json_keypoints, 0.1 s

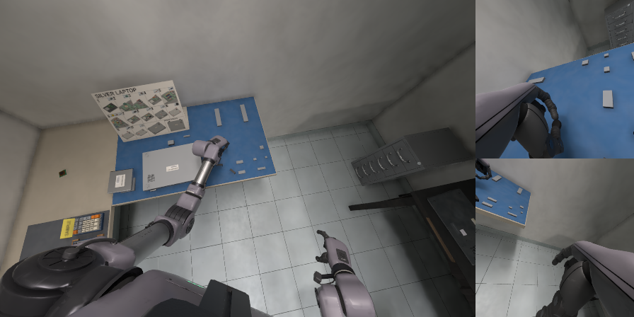R 232 -331 978, 0 0 -100, 100 0 0, 56, tips 15 -2 124, 25 95 126, 5 44 74, -11 40 66, -27 38 60. L 551 225 859, 3 -1 -100, -96 28 -3, 5, tips 15 -31 109, 22 -56 111, 5 -45 63, -12 -43 56, -28 -40 51. Base. Head 19 69. Camera 213 18 1710, 34 12 -93, 32 -95 0
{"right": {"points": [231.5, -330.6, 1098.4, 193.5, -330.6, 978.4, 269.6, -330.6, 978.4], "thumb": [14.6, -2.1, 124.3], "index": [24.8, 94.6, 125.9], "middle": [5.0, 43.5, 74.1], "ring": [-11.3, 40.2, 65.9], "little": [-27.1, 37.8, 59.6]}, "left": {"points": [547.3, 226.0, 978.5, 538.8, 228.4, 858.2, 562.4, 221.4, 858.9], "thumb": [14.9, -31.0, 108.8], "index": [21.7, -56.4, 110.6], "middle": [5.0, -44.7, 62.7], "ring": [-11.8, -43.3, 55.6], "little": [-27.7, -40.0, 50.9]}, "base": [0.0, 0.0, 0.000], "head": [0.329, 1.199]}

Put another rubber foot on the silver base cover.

{"right": {"points": [231.0, -330.3, 1098.2, 193.0, -330.4, 978.2, 269.1, -330.4, 978.2], "thumb": [14.8, -1.4, 125.0], "index": [24.9, 94.5, 125.9], "middle": [5.0, 43.4, 73.9], "ring": [-11.4, 40.4, 65.8], "little": [-27.1, 38.0, 59.3]}, "left": {"points": [514.6, 259.1, 985.5, 507.2, 259.7, 865.3, 526.9, 256.1, 865.7], "thumb": [16.3, -38.1, 105.8], "index": [21.2, -49.1, 106.5], "middle": [5.0, -44.7, 62.6], "ring": [-11.6, -43.4, 55.6], "little": [-27.5, -40.1, 50.9]}, "base": [0.0, 0.1, 0.000]}
